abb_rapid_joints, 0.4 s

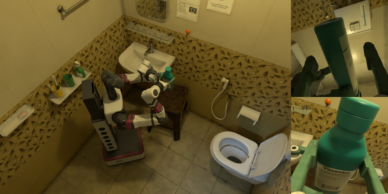R joints 86 29 123 61 -104 -142, 467 -58 1177, 69 69 -21, 71 -71 -1, 74. L joints 77 17 115 -135 87 -160, 455 -40 1120, 68 -74 -2, 74 68 1, 86. Torso joints 504. Camera 178 -980 2260, 7 59 -81, 98 -21 -6
T_ROB_R: MoveAbsJ [86.3,29.0,122.5,60.9,-104.1,-142.2], vmax, fine, tool0;
T_ROB_R: g_MoveTo 73.6;
T_ROB_L: MoveAbsJ [76.8,17.3,115.4,-134.8,86.8,-160.0], vmax, fine, tool0;
T_ROB_L: g_MoveTo 86.0;
Set_torso [504.4];

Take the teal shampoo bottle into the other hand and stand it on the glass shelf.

T_ROB_R: MoveAbsJ [86.4,29.0,122.5,61.0,-104.1,-142.2], vmax, fine, tool0;
T_ROB_R: g_MoveTo 61.0;
T_ROB_L: MoveAbsJ [76.7,12.4,111.2,-139.7,84.7,-164.2], vmax, fine, tool0;
T_ROB_L: g_MoveTo 60.0;
